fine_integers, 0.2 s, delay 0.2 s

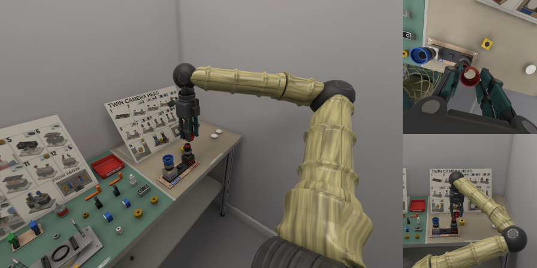R 572 -393 161, -1 -2 -100, 18 -98 1, 38. Base. Head -41 31. Camera 118 -60 493, 64 -57 -51, -66 -75 0
57218,-39346,16098,31139,2876,-157,3833,0,0,0,-7233,5363

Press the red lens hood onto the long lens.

56939,-37700,15137,31221,2879,-126,2652,-3,5,0,-7217,5370
